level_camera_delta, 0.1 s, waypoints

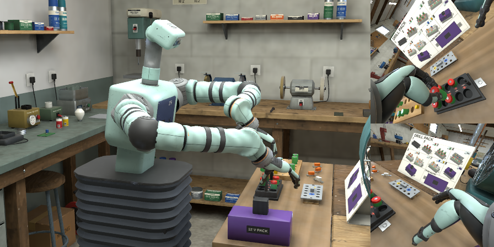R 282 444 1405, 7 86 50, 99 0 -14, 81, tips 13 -10 103, 18 89 104, 3 90 105. L 270 425 1598, 0 100 4, -100 0 -3, 14, tips 13 -25 104, 17 -50 105, 3 -53 105. Base. Camera 542, 0 18 98, 100 0 0

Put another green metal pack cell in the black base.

R500500501500500500500 L486507464499497499486t501482494i500513495m500505498 B500500500
